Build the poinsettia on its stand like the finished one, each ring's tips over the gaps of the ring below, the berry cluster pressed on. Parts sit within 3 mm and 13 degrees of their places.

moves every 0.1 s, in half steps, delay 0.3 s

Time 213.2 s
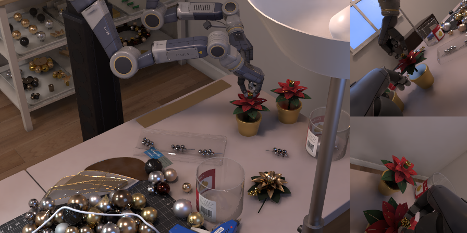C537 R556776634501600500600499508003t516533624i516559625m506545563r490543556l478541551e454742635 L551785685506593463484538591089t515505624i524402626m506402626r490460566l478461559e473757745

R497506500
hold
hold
hold
hold
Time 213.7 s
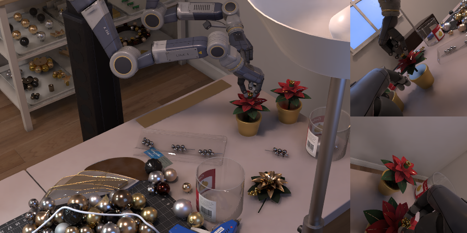C537 R556776634501600500600499508003t516533624i516558625m506545563r490543556l478541551e454742635 L551785685506593463484538591089t515505624i524402626m506402626r490460566l478461559e473757745

hold
Rt500518494i504480492
R497502500t500514496i503485495
R499500502t499510497i501488496
R497500503t499508498i499490497
R496498502t499507498i500492497
R497496500t500506499i501493498m500500501r500499501l501500501
Rt501505499i501494498m500500502r500499502
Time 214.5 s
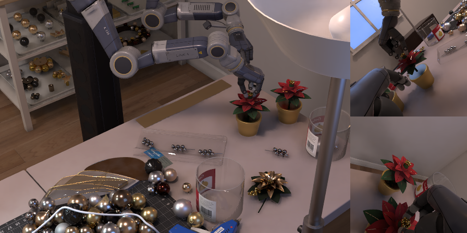C537 R556776634501600500600499508004t515533624i516559626m506545563r490543556l478541551e454742635 L551785685506593463484538591089t515505624i524402626m506402626r490460566l478461559e473757745

R497496500t501504499m500499503r500499502l501499502
R497496500i501495499m500499503r500499502l500499502
R497496500t500504499m500500503r500499502l500499502
R499494502m500500503r500499502l500500502
Rt500503499r500500502
